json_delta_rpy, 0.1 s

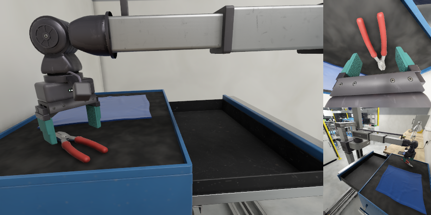R 822 1 1004, 0 0 -100, 68 73 0, 86. Base. Camera 651 382 1156, -5 -96 -29, -100 6 -4

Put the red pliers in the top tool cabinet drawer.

{"arm": {"position": {"x": 0.0, "y": 0.0, "z": -1.1}}}
